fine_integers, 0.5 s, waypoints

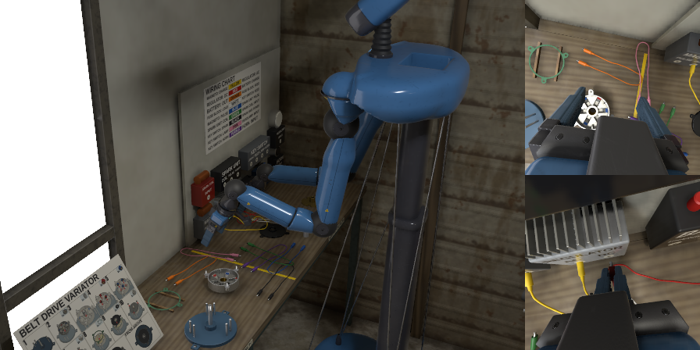R 605 -96 60, 50 0 -86, -1 -100 0, 11. L 500 322 170, 42 0 -91, 0 -100 0, 94. Base. Camera -481 1936 1256, 40 -82 -41, -90 -44 1
60540,-9645,6021,30311,-129,8187,1071,50048,32229,16973,30637,59,6821,9400,0,0,0

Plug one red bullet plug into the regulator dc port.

60729,-9611,6106,30336,-8,8185,21,50034,32227,16983,30633,60,6822,9400,-9,-1,0
